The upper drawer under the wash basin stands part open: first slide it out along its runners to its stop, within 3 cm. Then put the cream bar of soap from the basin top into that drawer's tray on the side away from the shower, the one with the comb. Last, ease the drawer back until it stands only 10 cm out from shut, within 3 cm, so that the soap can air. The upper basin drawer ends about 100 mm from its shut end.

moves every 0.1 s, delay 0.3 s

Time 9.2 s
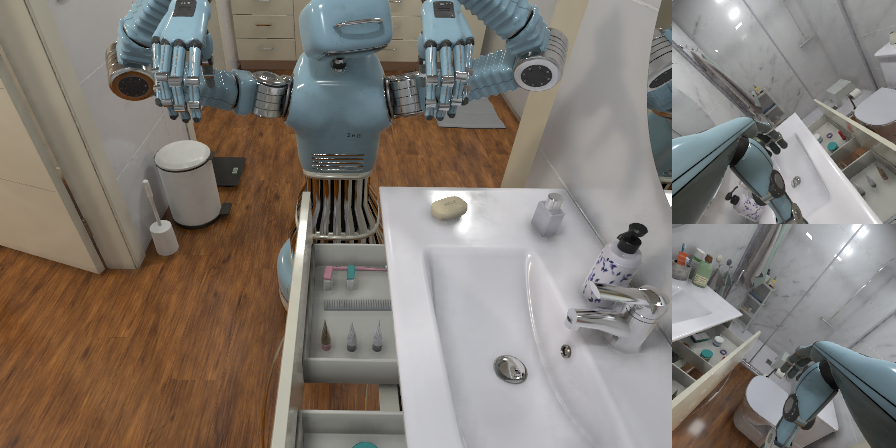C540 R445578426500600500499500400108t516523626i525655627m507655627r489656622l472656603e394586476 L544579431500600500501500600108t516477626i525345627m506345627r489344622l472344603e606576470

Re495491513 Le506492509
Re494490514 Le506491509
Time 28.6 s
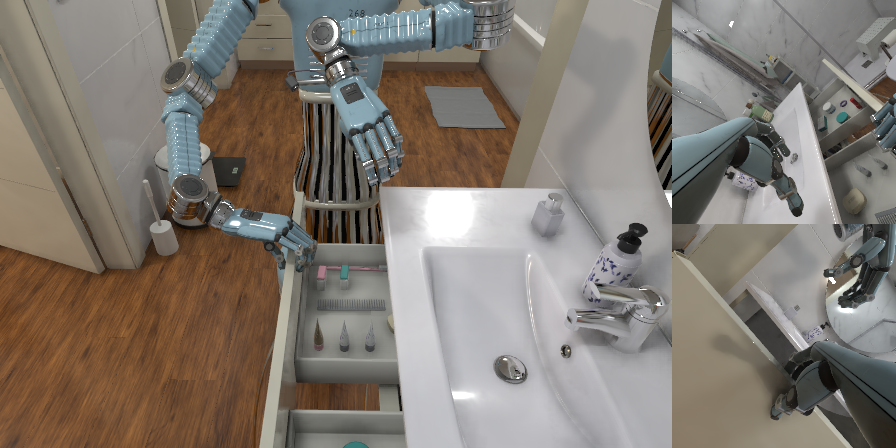C540 R483662410519596479598480499021t516570628i524606627m506607627r489609622l472613606e422597481 L518611423525596508470500595069t517453628i525368627m507368627r488367623l472365606e570553456

R536501499e515503494
R534501499e515502494
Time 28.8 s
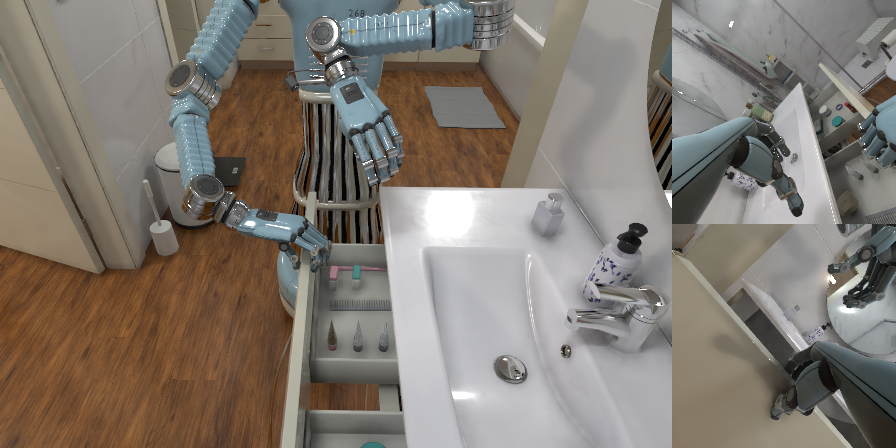C540 R491662409519596479598480499021t516570628i524606627m506607627r489609622l472613606e425598481 L518611423525596508470500595069t517453628i525368627m507368627r488367623l472365606e570553456

R529501500e513503496
R523501500
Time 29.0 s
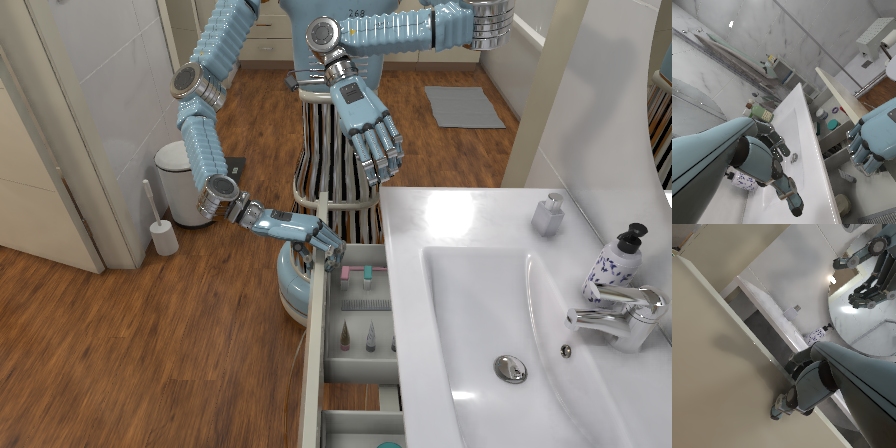C540 R498662409519596479598480499021t516570628i524606627m506607627r489609622l472613606e428598479 L518611423525596508470500595069t517453628i525368627m507368627r488367623l472365606e569554456

R517501500
R513501500
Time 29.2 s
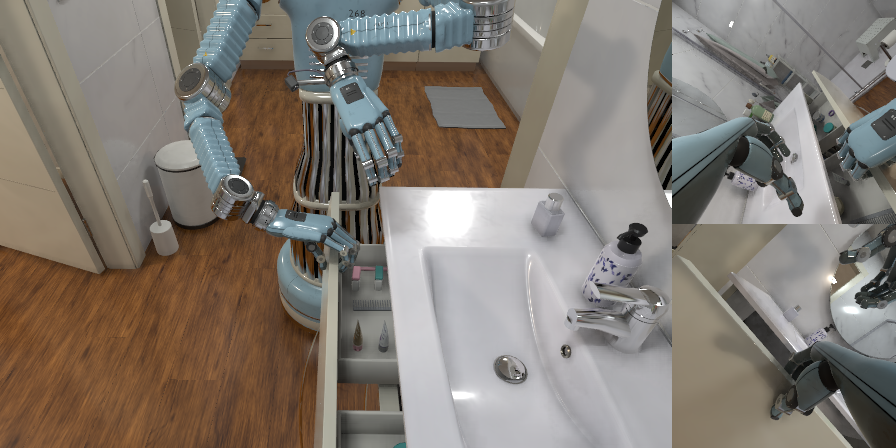C540 R504662409519596479598480499021t516570628i524606627m506607627r489609622l472613606e430599478 L518611423525596508470500595069t517453628i525368627m507368627r488367623l472365606e570554456

R508501500
hold
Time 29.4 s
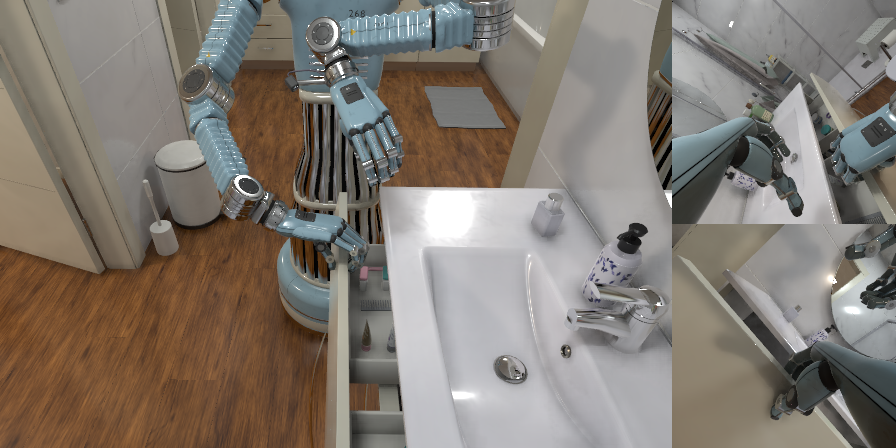C540 R507662409519596479598480499021t516570628i524606627m506607627r489609622l472613606e432599477 L518611423525596508470500595069t517453628i525368627m507368627r488367623l472365606e569554456

hold
R502500500t502512497i499493499m500496499r500498499l500498500
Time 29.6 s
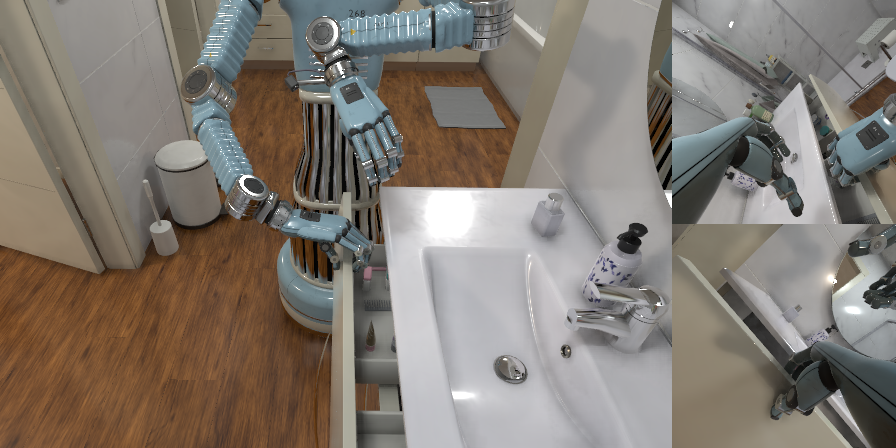C540 R509662409519596479598480499021t516570628i524606627m506607627r489609622l472613606e433599477 L518611423525596508470500595069t517453628i525368627m507368627r488367623l472365606e569554456

R502499500500502499500t501504500i500498500m500499500r500499500l500499500
R502498500t500499500i500501500m500501500r500501500l500501500
R502496500500502499500t500495500i500503500m500503500r500503500l500504500
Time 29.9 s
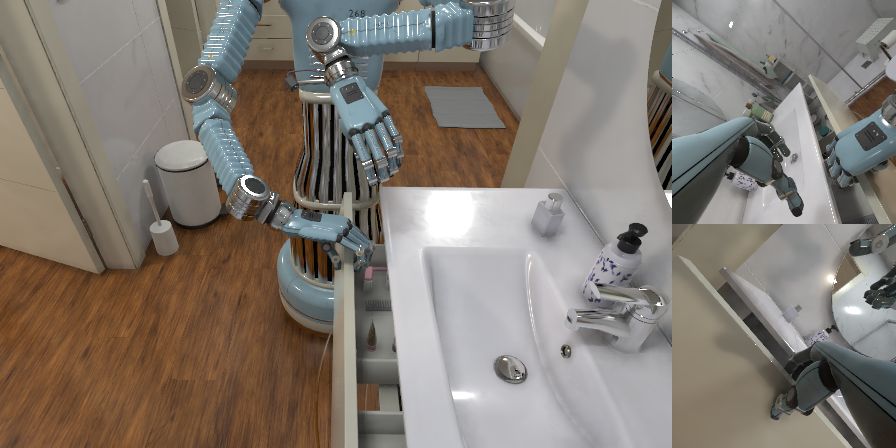C540 R509662409519596479598480499021t516569628i524606628m506607627r489609622l472613606e433599477 L518611423525596508470500595069t517453628i525368627m507368627r488367623l472365606e569554456

R501489501t500497501i500505500m500505500r500505500l500506500
R500482501t500486498i500515500m500515500r500515500l500514500
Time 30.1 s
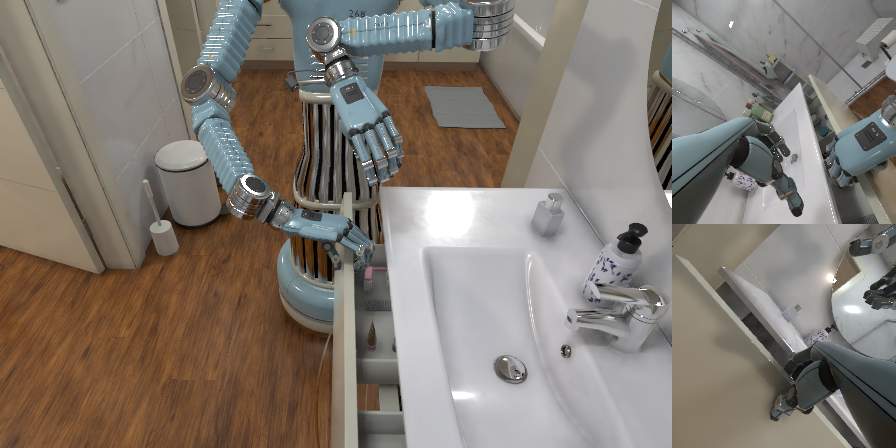C540 R509661409519596479598480498023t516568629i525607628m506608628r489610623l472613606e432599478 L518611423525596508470500595069t517453628i525368627m507368627r488367623l472365606e569554456

R497474500t500489498i500512500m500511500r500510500l500509500
R492468501500501499500t500495498
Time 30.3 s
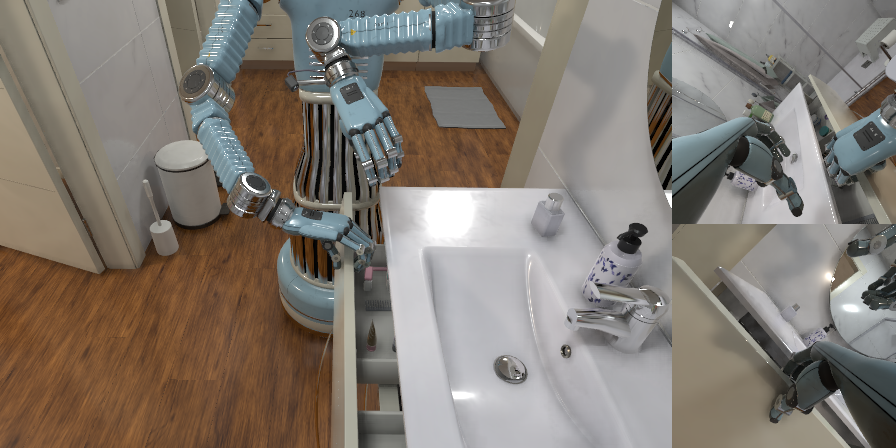C540 R509659409519596479598480497029t516565629i524609628m506611628r489612622l472616606e430598478 L518611423525597508470500595069t517453628i525368627m507368627r488367623l472365606e569554456

R481469501500502499500e473483503
R470474500500503500500t500501500
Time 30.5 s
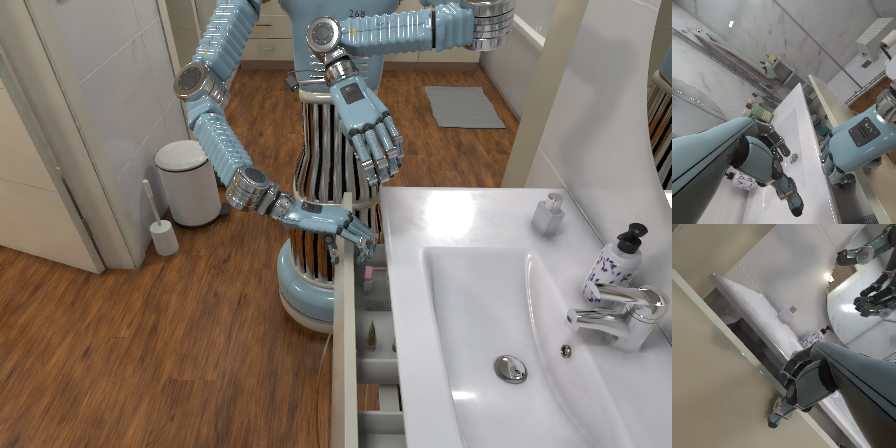C540 R509654409519596478598480497049t516554628i524620628m506621628r489622623l472625606e427596478 L518611423525597508470500595069t517453628i525368627m507368627r488367623l472365606e570554456

R463479501500503500500t500501500
R461484502500503499500
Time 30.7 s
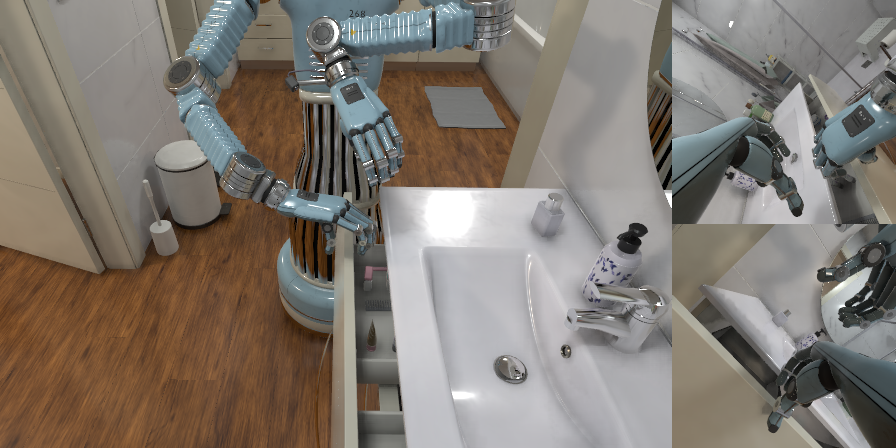C540 R505647409519596478598479495049t516556628i524621628m506621628r489622623l472625606e421592478 L518611423525597508470500595069t517453628i525368627m507368627r488367623l472365606e570554456

R465488501500504499500
R471491500501503500500
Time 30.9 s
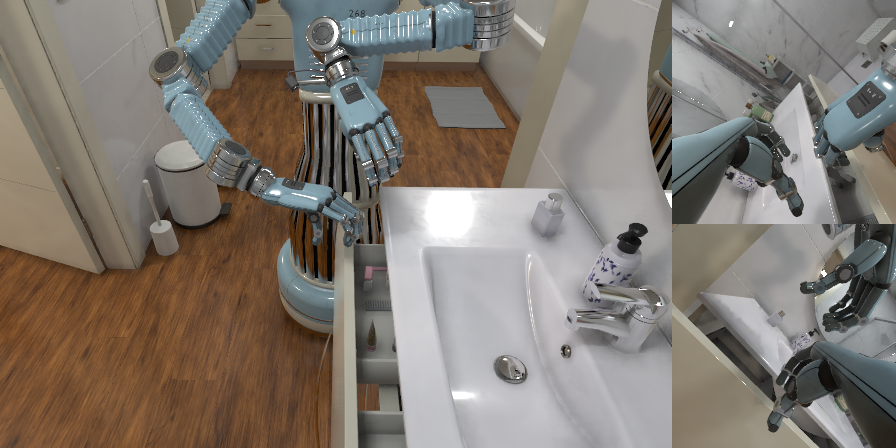C540 R497642409518596477598480492049t516556628i524621628m506621628r489622623l472625606e414589481 L518611423525597508470500595069t517453628i525368627m507368627r488367623l472365606e570554456

R479494500501502500500
R487496500e492494503
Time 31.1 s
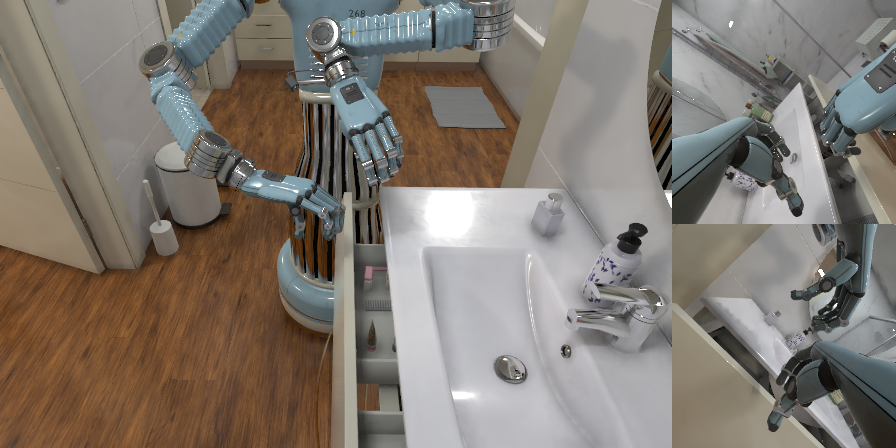C540 R488639410518595476597479489049t516556628i524621628m506621628r489622623l472625606e409588485 L518611423525597508470500595069t517453628i525368627m507368627r488367623l472365606e569554456

R494498500
hold
